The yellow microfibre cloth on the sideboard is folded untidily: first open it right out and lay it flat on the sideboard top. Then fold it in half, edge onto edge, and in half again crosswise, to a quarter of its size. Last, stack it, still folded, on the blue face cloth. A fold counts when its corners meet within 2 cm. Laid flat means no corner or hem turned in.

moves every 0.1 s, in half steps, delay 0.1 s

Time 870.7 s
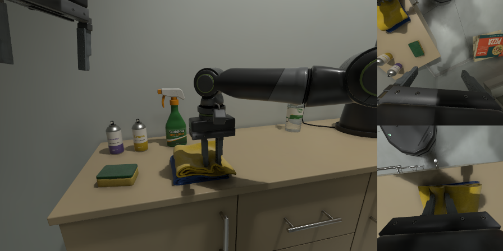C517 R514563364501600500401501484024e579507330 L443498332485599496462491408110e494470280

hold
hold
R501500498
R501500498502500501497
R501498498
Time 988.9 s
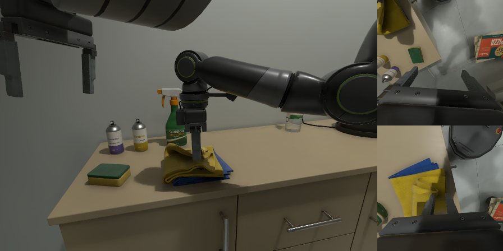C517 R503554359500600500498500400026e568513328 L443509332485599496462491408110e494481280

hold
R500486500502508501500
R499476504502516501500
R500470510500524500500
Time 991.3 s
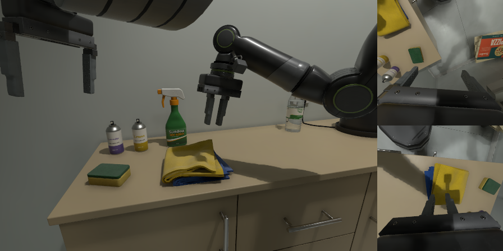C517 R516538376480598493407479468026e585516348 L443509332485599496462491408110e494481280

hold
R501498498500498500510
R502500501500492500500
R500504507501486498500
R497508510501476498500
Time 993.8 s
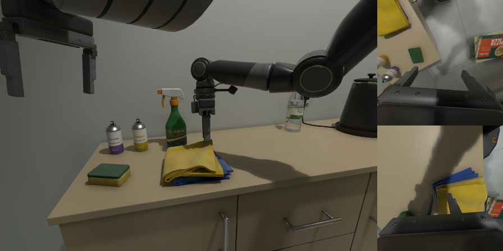C517 R513556393500599486500486401036e575505361 L443509332485599496462491408110e494481280

hold
R499508494503500500496
R498520493504500501500
R498524493504500501500
R498524493506500499500
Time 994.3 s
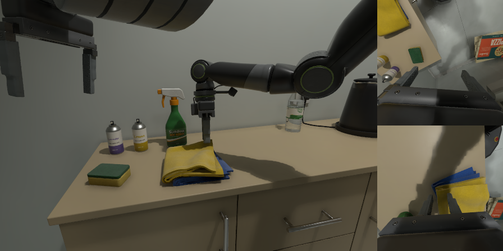C517 R512559392500599488500488401032e575506359 L443509332485599496462491408110e494481280

R498522493506500499500
R500520493504500501500
R501510496
hold
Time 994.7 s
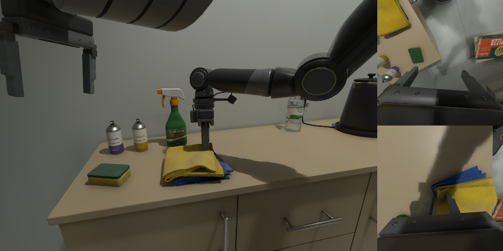C517 R512564391500600491500491400032e574507357 L443509332485599496462491408110e494481280

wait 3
R502500497500500500497
hold
R501498498
hold
R501498498500500500497
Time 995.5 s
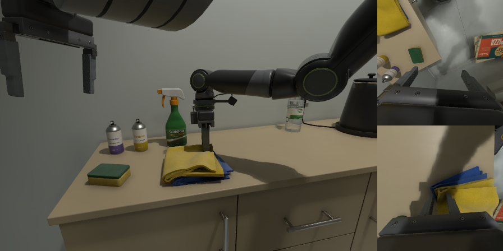C517 R511564391500600491500491400029e574507357 L443509332485599496462491408110e494481280

hold
R501498498502500501497
hold
R502500497501500498497
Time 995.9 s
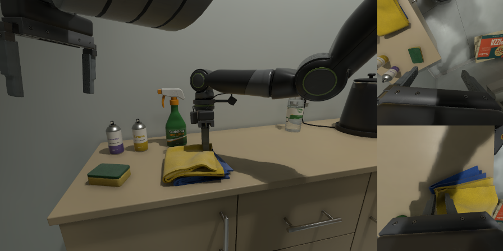C517 R511564391500600491500491400023e574507357 L443509332485599496462491408110e494481280

hold
R501498498500500500497
hold
R501498498500500500497
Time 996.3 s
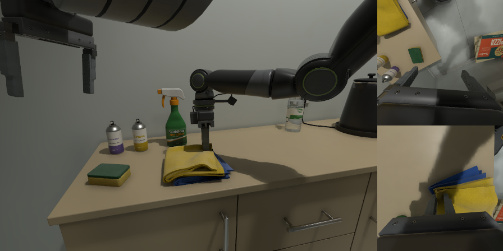C517 R512564391500600491500491400018e574507357 L443509332485599496462491408110e494481280

hold
R502498497502500501497
hold
R501500498500500500497
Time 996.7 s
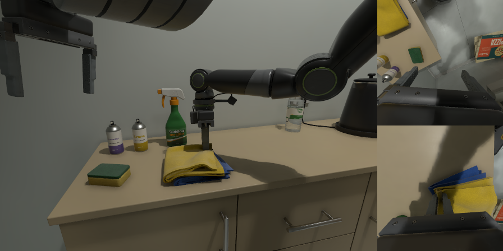C517 R512564391500600492500492400012e574507357 L443509332485599496462491408110e494481280

hold
R501498498500500500497
hold
hold
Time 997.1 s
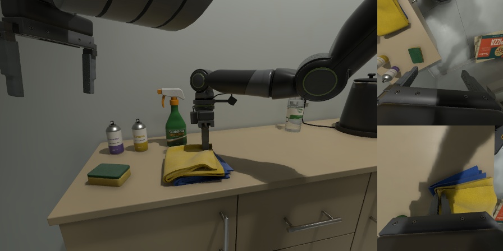C517 R512564391500600491500491400006e574507357 L443509332485599496462491408110e494481280

hold
hold
R502498497500500500507
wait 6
R497486498500502500500
R494474495500506500500
R494470495500508500500
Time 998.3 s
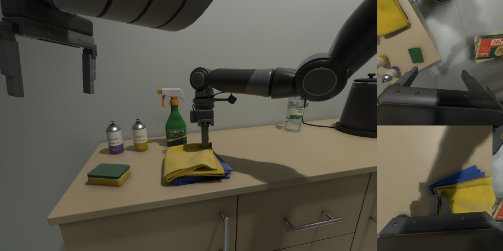C517 R511561391500600491497491400006e574507357 L443509332485599496462491408110e494481280

R494472495500506500500
hold
R500492497
hold
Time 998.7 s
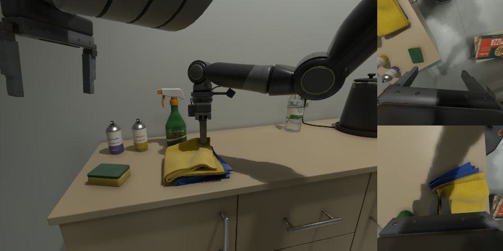C517 R510558391500600491495491401006e573506357 L443509332485599496462491408110e494481280

hold
R504508501503498500500
R508516503504494501500
R510518503504494501500
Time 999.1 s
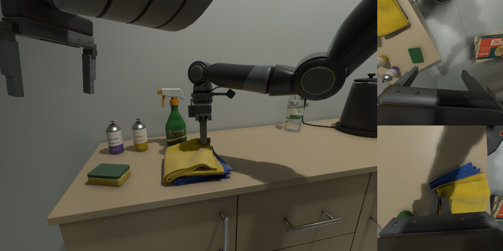C517 R510560392500600493497493400006e574507357 L443509332485599496462491408110e494481280

R509516504506494499500
R506510502
hold
hold
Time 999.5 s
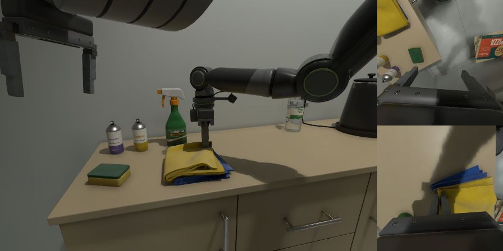C517 R512562392500600495500495400006e574508356 L443509332485599496462491408110e494481280

hold
R502498497500500500528
hold
hold
R501498498
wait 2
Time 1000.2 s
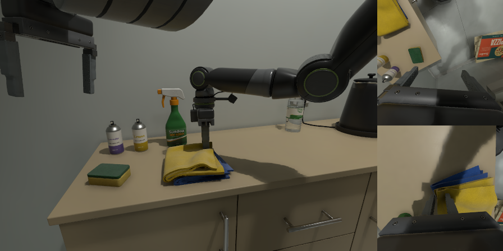C517 R512562392500600495500495400034e574508356 L443509332485599496462491408110e494481280

hold
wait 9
R501498496512500501497
R501498496522500501500
R501496496517500500500
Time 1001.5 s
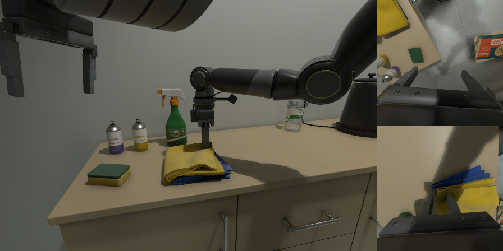C517 R512562392500600503500503400034e575510353 L443509332485599496462491408110e494481280

hold
R501498498500500500497
hold
R503498500500500500497
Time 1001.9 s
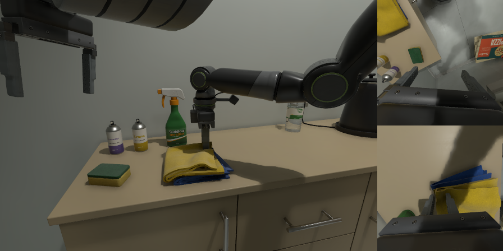C517 R512562392500600505500505400028e575510352 L443509332485599496462491408110e494481280

hold
R502498497500500500497
hold
R501498498500500500497
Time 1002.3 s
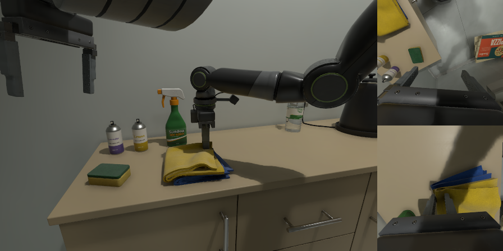C517 R512562392500600505500505400022e575510352 L443509332485599496462491408110e494481280

hold
R501498498502500501497
hold
R501498496500500500497
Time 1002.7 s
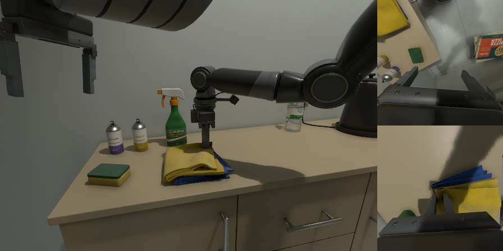C517 R512562392500600505500505400016e576510352 L443509332485599496462491408110e494481280

R500496497
R496486495497502500497
R493474492494506501500
R490468493493508500497
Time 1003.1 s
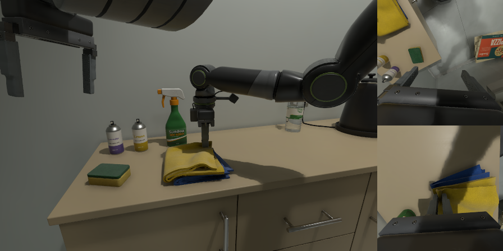C517 R511559391500600503497503400010e575510353 L443509332485599496462491408110e494481280

R491472491494506498500
R496484492
R498492496
hold
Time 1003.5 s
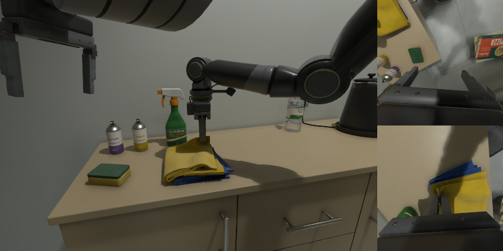C517 R509556391500600500495500400006e573508354 L443509332485599496462491408110e494481280

hold
hold
R497490498499508502500
R491482496497516500500
R482472494497522498500
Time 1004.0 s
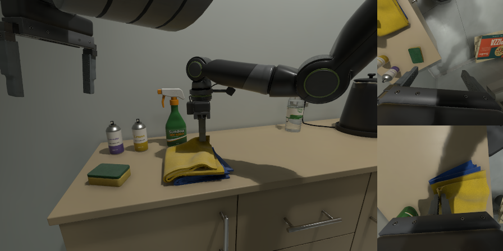C517 R508554391500600500491500400006e572507355 L443509332485599496462491408110e494481280

R476466492496528499500
R470462490494532498500
R470464490494534498500
R469466492496534499500
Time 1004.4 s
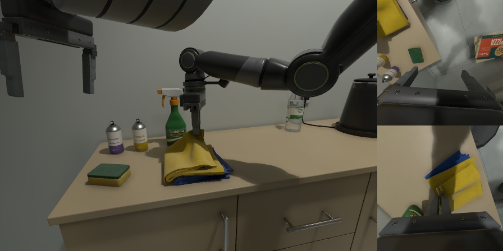C517 R503547389501600496469496405006e565502357 L443509332485599496462491408110e494481280

R469470492497534500500
R469472492499534502500
R470474493499534504500
R471476496501534506500
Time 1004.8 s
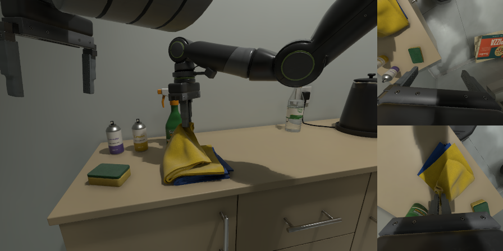C517 R495541388499600493445494417006e560498358 L443509332485599496462491408110e494481280

R469478495502534507500
R468482494502534504497
R468482494502534504500
R469480495501532506500
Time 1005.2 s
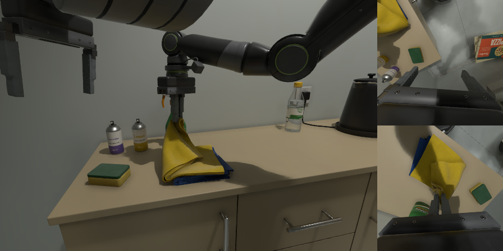C517 R488537388494600495425492434006e556494357 L443509332485599496462491408110e494481280

R474484496501530506507
R478486496502524504500
R488490496500516503507
R495494496500508503500
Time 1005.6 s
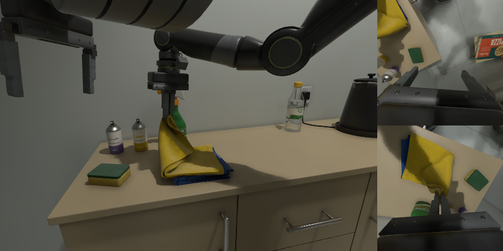C517 R482534387490599498414490450005e553492356 L443509332485599496462491408110e494482280

R500496497502502501507
hold
hold
hold
hold
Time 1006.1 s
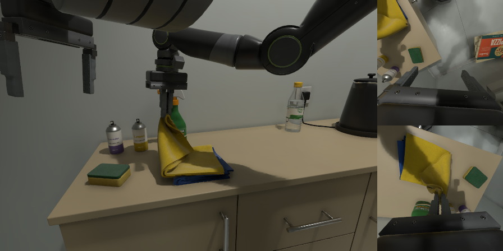C517 R481534387489599498413490452005e553492356 L443509332485599496462491408110e494482280

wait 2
R494500498499506502500
R487504498499514504500
R480506497499522509500
R474510496498528513500
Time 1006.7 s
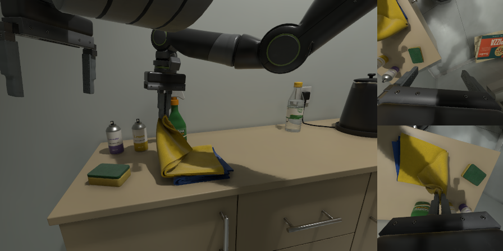C517 R478535387486599499409487461005e552492356 L443509332485599496462491408110e494482280

R469510495498532513500
R470512498498534513500
R470512498498534513500
R470514498498534513500
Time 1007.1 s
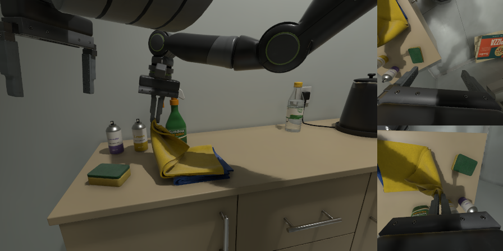C517 R471539387477597501404477485005e551491355 L443509332485599496462491408110e494482280

R470514498497532515500
R472516497495530516500
R474516496494530518500
R474518496494532518500
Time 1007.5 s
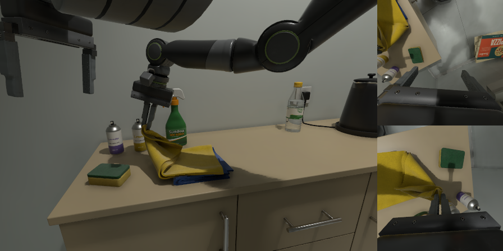C517 R464543386466594504407466509005e550491353 L443509332485599496462491408110e494482280

R474520496494532518500
R475520497494530518500
R477518498494528518500
R478518496494526515500
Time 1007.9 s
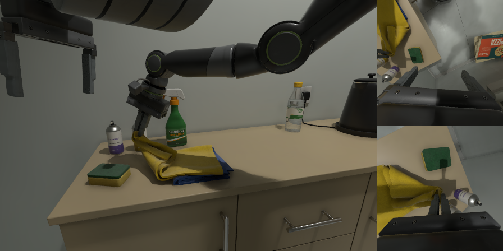C517 R458548386455589509417455532005e550492351 L443509332485599496462491408110e494482280

R485514497496520512500
R492506497497514510500
R497502498
R501498498
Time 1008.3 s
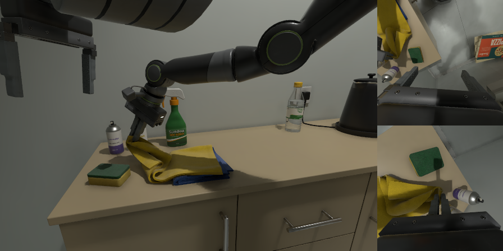C517 R455550386450586512424450542005e549492350 L443509332485599496462491408110e494482280

hold
hold
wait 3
R507496498
hold
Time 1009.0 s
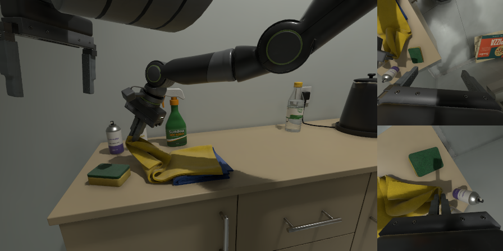C517 R455550386450586512424450542005e549492350 L443509332485599496462491408110e494482280

hold
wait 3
R502498497500502500500
R500502497496506505500
R495508496496510509500
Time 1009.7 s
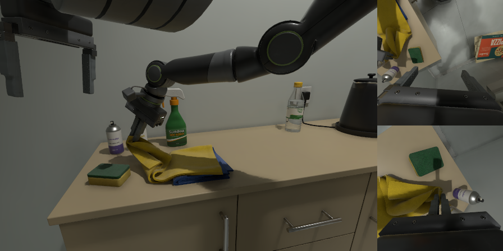C517 R455550386450586512425450543005e549492350 L443509332485599496462491408110e494482280

R494516495494516515500
R488520493490520520500
R486524492490522525500
R485522494490524525500
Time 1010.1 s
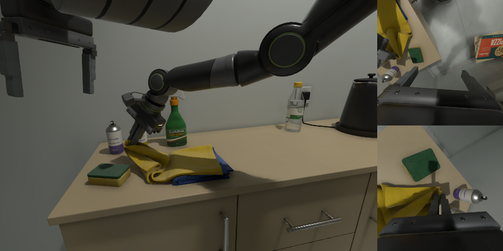C517 R452555386442580514438445555005e550493349 L443509332485599496462491408110e494482280

R488524493489522522500
R489518495490520520500
R494514495493516517500
R499506494496512512500
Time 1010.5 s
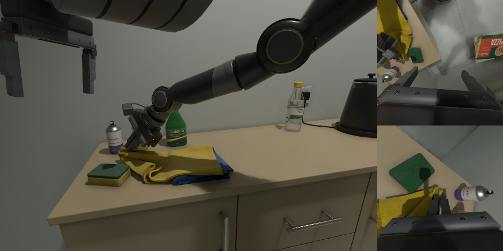C517 R448561385432571518457442569005e546489349 L443509332485599496462491408110e494482280

R504498495e486482502
hold
hold
hold
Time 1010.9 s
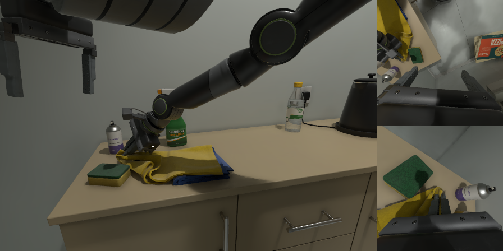C517 R447562385430569520462441571005e545487349 L443509332485599496462491408110e494482280

hold
hold
R510494497500500500531
hold
hold
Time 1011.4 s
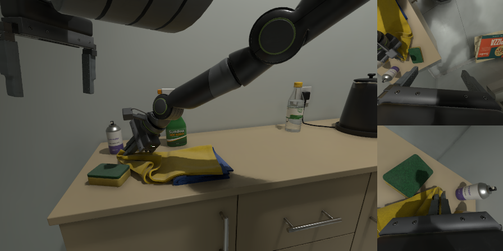C517 R447562385430569520461441571005e544487349 L443509332485599496462491408110e494482280

R508492493
hold
R509492494
hold
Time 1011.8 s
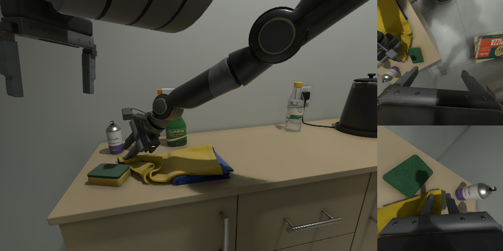C517 R447562385430569520461441571036e545488349 L443509332485599496462491408110e494482280

hold
hold
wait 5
R510488493
R516476492
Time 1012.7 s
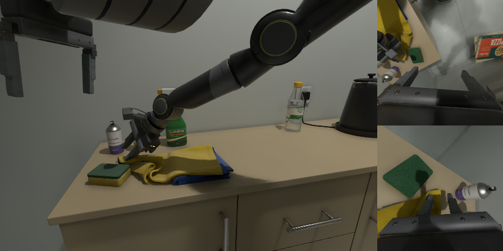C517 R447562385430569520462441571036e547490348 L443509332485599496462491408110e494482280

R521466491
R521460491
R519460491
R516464495
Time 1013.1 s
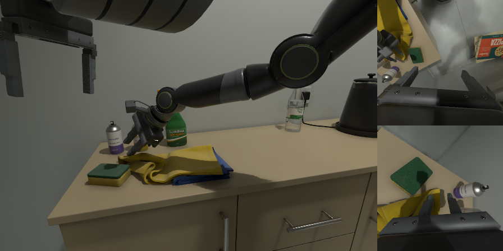C517 R451555384430569520462441571036e556502344 L443509332485599496462491408110e494482280

R514472495
R508484496
hold
hold
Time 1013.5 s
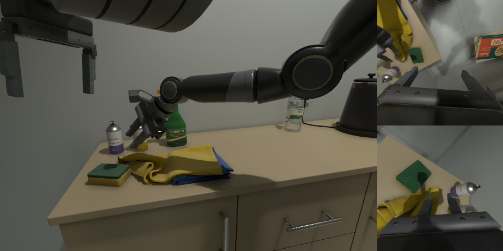C517 R453551383430569520462441571036e559504343 L443509332485599496462491408110e494482280

hold
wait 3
R500498497
hold
hold
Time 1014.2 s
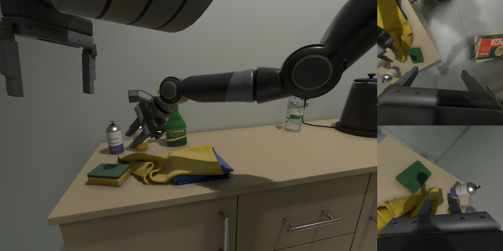C517 R453551383430569520462441571036e558503343 L443509332485599496462491408110e494482280

hold
R508496496501496496500
R514494495504490491500
R516490495508484486500
